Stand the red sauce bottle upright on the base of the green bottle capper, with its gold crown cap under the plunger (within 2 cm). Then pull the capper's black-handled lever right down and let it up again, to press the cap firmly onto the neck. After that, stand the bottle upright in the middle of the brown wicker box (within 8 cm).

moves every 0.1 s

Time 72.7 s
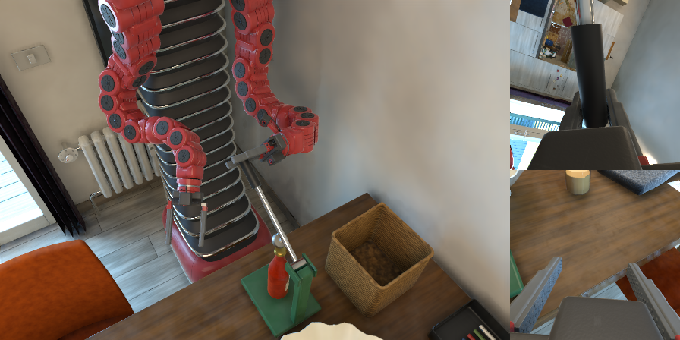C548 R448747399494557418400500508080e409712479 L482681417423479440546416470025e510714498

L519448468520499514500
L521450465520499514500
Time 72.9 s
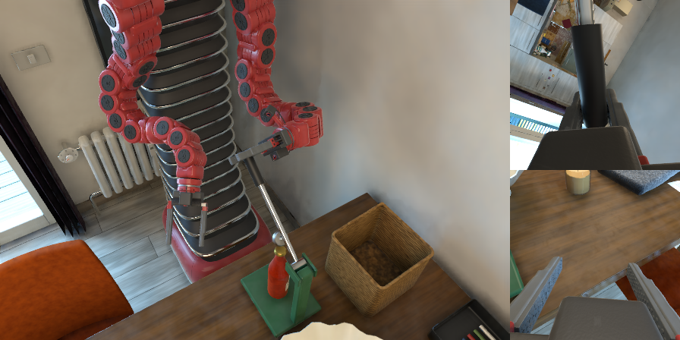C548 R448747399494557418400500508080e409712479 L485673412425480437553424461025e512709493

L523453461521499513500
L524458461520499512500
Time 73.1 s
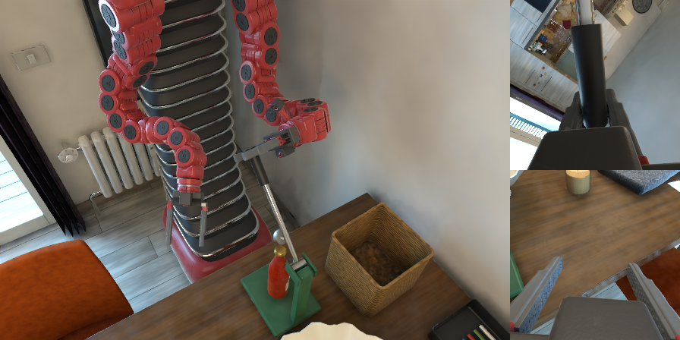C548 R448747399494557418400500508080e409712479 L489665405426483435558434452025e516704487

L521466466517499510500e527472471
L516476474512499508533
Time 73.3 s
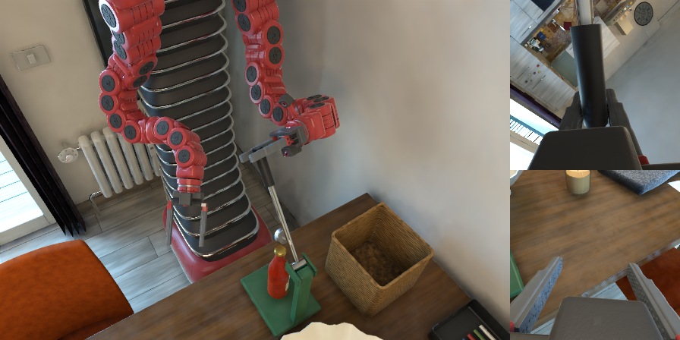C548 R448747399494557418400500508080e409712479 L493660399427485433561443445025e521698481

L510485484507499505500
L506491492504499503500
